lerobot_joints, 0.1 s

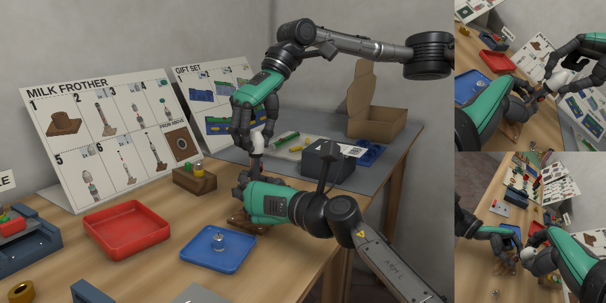R joints 81 28 -70 90 82 -65 -12, 530 31 171, 0 1 -100, 36 93 1, 22, tips 16 28 124, 24 65 125, 6 65 125, -10 43 56, -22 42 51. L joints 5 21 -34 111 -46 -29 145, 529 30 92, 63 -75 -17, -77 -64 -2, 13, tips 18 -35 123, 28 -62 125, 2 -64 126, -10 -43 55, -22 -42 51. Torso joints 240. Base. Camera 196 570 383, 56 -75 -34, -81 -59 -2
{"right_j1.pos": 80.6, "right_j2.pos": 27.7, "right_j3.pos": -70.1, "right_j4.pos": 90.0, "right_j5.pos": 82.1, "right_j6.pos": -64.6, "right_j7.pos": -11.9, "right_grip.pos": 23, "right_thumb_x.pos": 16.2, "right_thumb_y.pos": 27.7, "right_thumb_z.pos": 123.9, "right_index_x.pos": 23.9, "right_index_y.pos": 65.2, "right_index_z.pos": 125.0, "right_middle_x.pos": 6.1, "right_middle_y.pos": 65.2, "right_middle_z.pos": 125.2, "right_ring_x.pos": -9.8, "right_ring_y.pos": 43.0, "right_ring_z.pos": 55.9, "right_little_x.pos": -22.1, "right_little_y.pos": 42.1, "right_little_z.pos": 50.9, "left_j1.pos": 5.0, "left_j2.pos": 20.9, "left_j3.pos": -34.0, "left_j4.pos": 111.3, "left_j5.pos": -45.9, "left_j6.pos": -29.3, "left_j7.pos": 144.8, "left_grip.pos": 14, "left_thumb_x.pos": 17.5, "left_thumb_y.pos": -35.0, "left_thumb_z.pos": 123.1, "left_index_x.pos": 28.2, "left_index_y.pos": -62.1, "left_index_z.pos": 125.5, "left_middle_x.pos": 1.7, "left_middle_y.pos": -64.1, "left_middle_z.pos": 125.6, "left_ring_x.pos": -10.1, "left_ring_y.pos": -43.4, "left_ring_z.pos": 55.5, "left_little_x.pos": -21.9, "left_little_y.pos": -41.8, "left_little_z.pos": 50.9, "t1.pos": 239.5, "forward.pos": 0.0, "left.pos": 0.0, "turn_left.pos": 0.0}

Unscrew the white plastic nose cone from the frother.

{"right_j1.pos": 80.7, "right_j2.pos": 27.3, "right_j3.pos": -70.1, "right_j4.pos": 89.2, "right_j5.pos": 82.3, "right_j6.pos": -65.1, "right_j7.pos": -12.6, "right_grip.pos": 8, "right_thumb_x.pos": 21.0, "right_thumb_y.pos": 68.8, "right_thumb_z.pos": 103.8, "right_index_x.pos": 20.7, "right_index_y.pos": 43.2, "right_index_z.pos": 116.6, "right_middle_x.pos": 5.4, "right_middle_y.pos": 46.0, "right_middle_z.pos": 116.1, "right_ring_x.pos": -10.0, "right_ring_y.pos": 42.5, "right_ring_z.pos": 55.8, "right_little_x.pos": -21.7, "right_little_y.pos": 42.1, "right_little_z.pos": 50.9, "left_j1.pos": 4.7, "left_j2.pos": 21.1, "left_j3.pos": -33.8, "left_j4.pos": 111.5, "left_j5.pos": -45.7, "left_j6.pos": -29.2, "left_j7.pos": 145.0, "left_grip.pos": 0, "left_thumb_x.pos": 23.1, "left_thumb_y.pos": -71.3, "left_thumb_z.pos": 103.1, "left_index_x.pos": 20.3, "left_index_y.pos": -38.6, "left_index_z.pos": 115.7, "left_middle_x.pos": 5.5, "left_middle_y.pos": -41.5, "left_middle_z.pos": 114.7, "left_ring_x.pos": -10.2, "left_ring_y.pos": -43.7, "left_ring_z.pos": 55.3, "left_little_x.pos": -21.5, "left_little_y.pos": -41.8, "left_little_z.pos": 50.9, "t1.pos": 239.5, "forward.pos": 0.0, "left.pos": 0.1, "turn_left.pos": 0.0}
